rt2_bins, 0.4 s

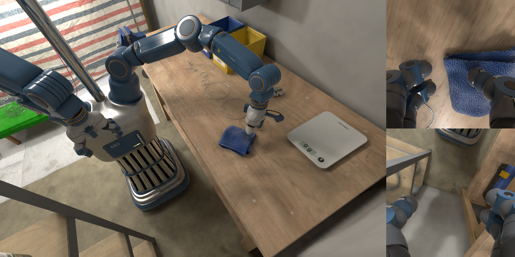R 370 0 185, 0 0 -100, -30 95 0, 79, tips 0 -51 116, 15 51 117, -15 50 118. L 518 499 43, 6 -11 -99, 51 -85 12, 40, tips 0 32 116, 15 -31 117, -15 -30 117. Camera 825 170 642, -58 18 -80, 47 87 -14

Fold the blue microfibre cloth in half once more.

0 128 128 128 128 128 128 77 128 128 128 128 128 128 128 128 128 127 128 120 128 127 128 167 128 128 128 128 128 128 128 128 128
